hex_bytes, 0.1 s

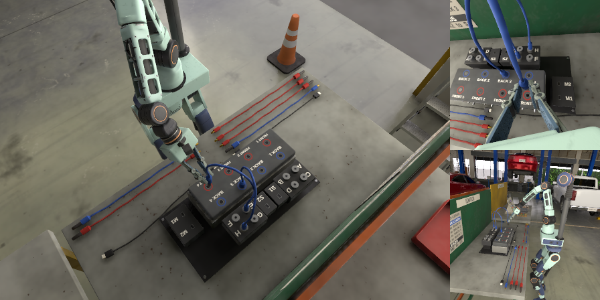R -77 914 425, 47 83 -30, -54 1 -84, 20. Base. Camera 1161, -1 87 50, 100 1 0

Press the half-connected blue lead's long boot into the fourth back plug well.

8508108977F180C820ECF800800800
